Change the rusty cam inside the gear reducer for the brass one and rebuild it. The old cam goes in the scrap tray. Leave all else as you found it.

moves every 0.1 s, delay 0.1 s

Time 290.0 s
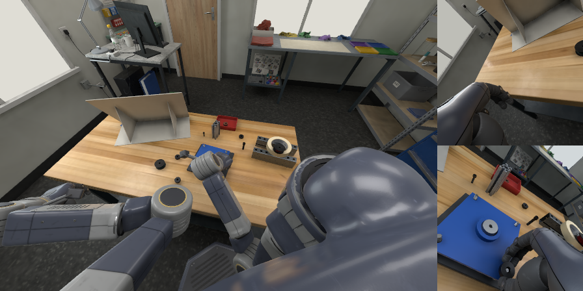C549 R499642337499600500550500587020t514528625i524562625m506564625r490542556l478541551e525631256 L390623293500600500550500413073t515497625i524409626m506409626r490460566l479461560e472592279 E470550

R501499498500543499500
R501498499500521499500
hold
hold
R501499499
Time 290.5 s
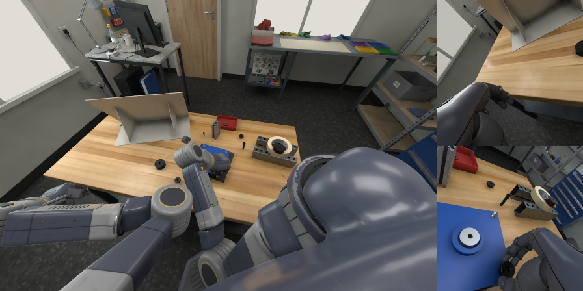C549 R499642337500600500584500554020t515528625i524563625m506564625r490542556l478541551e502622254 L390623292500600500550500413073t515497625i524409626m506409626r490460566l479461560e472592279 E470550

Rt502511497i499496499m500495498
R501499499500499500500t499500500i500499500m500499500e498498498
R501499499500492500500t500498500i500501500m500502500e499497492
R501499499500483500500t500498500i500503500m500503500e504498485
R500500498500471500500t500497500i500504500m500504500e519506484
R501501498500457500500t500494499i500507500m500506500r500499502l500499501
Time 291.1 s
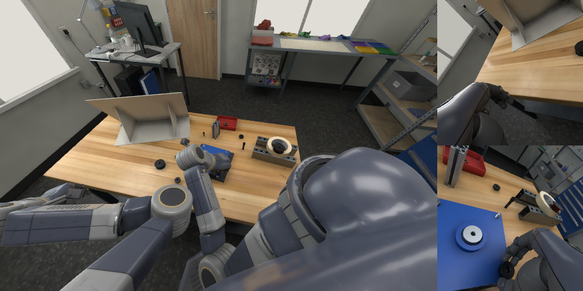C549 R499642337500600500577500564025t515525625i524565625m506566626r490542556l478541551e502622250 L390623292501600500550500413073t515497625i524409626m506409626r490460566l479461560e472592279 E470550

R501500499500451500500t500496499m500504500r500497503l501498505
R501499500500452500500t500499499i500502500r500499506l500499504
R500499500500454500500r500499504l500499503
R499498500500452501500m501500500r500500503l500500504e524505503
R499499499500450501500t500501500r500500502l501499504
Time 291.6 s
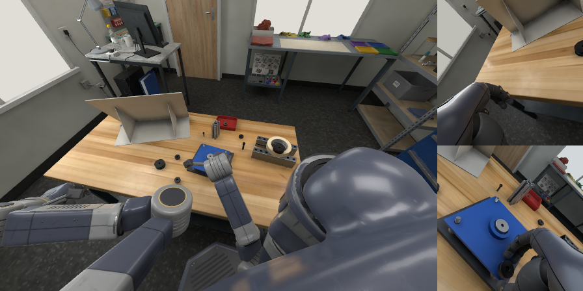C549 R499643337501600500502500600034t515522624i524570625m506571626r490540561l478540555e529631250 L390623292501600500550500413073t515497625i524409626m506409626r490460566l479461560e472592279 E470550

R500500498500448500500r500500502
R499500498500447500500r500500502
R500500499500446500500r500500502l500500501
R502501499499446500500r500500502e546499556
R502501498499446500500
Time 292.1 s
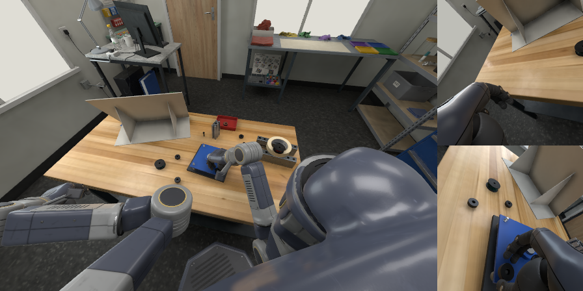C549 R498642337500600501418500557033t515522624i524570625m507571626r490540565l479539559e541633264 L390623293501600500550500413073t515497625i524409626m506409626r490460566l479461560e472592279 E470550

R502501497498446500500t500501500
R501501497498446500500
R502501498499447500500e525473559
R501501498499447500500e526463562
R502501498499450499500e523454561
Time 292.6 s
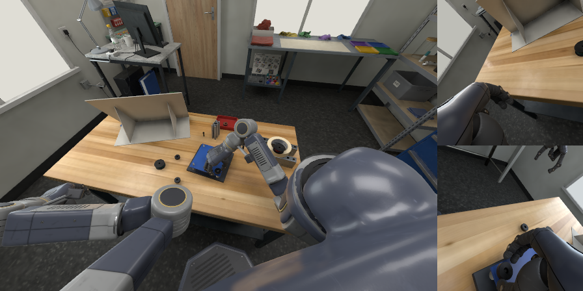C549 R498642336499600501409500459033t515523624i524570625m507571626r490540566l479539560e561624296 L390623292500600500550500413073t515497625i524409626m506409626r490460566l479461560e472592279 E470550

R503501498499469499500e513467538
hold
hold
hold
Rt500504500i500496500m500495500
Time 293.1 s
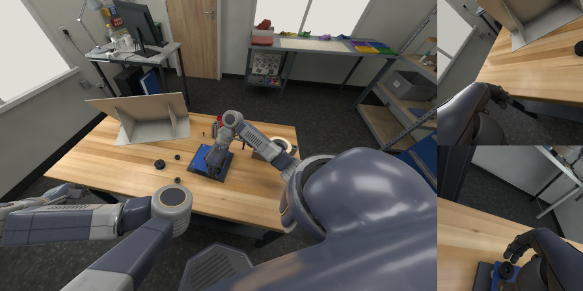C549 R498642336500600500438500421033t515523624i524570625m507571626r490540566l479539560e568612312 L390623292500600500550500413073t515497625i524409626m506409626r490460566l479461560e472592278 E470550

Rt500505500i500495500m500494500
Ri500495500m500494500
Rt500499500i500495500m500494500
Ri500495500m500494500
Ri500495500m500499499
